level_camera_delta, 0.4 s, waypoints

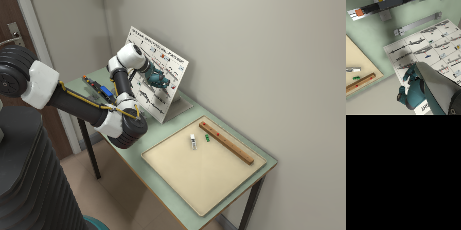R -19 727 955, 90 44 -4, -33 74 59, 7, tips 18 31 107, 18 63 108, 6 44 74, -9 40 66, -21 39 59. Base. Camera 916, 0 68 73, 100 0 0

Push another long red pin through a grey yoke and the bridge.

R500500500500500500499t500501500i500499499m501499499r500500500l500500500 B524490452
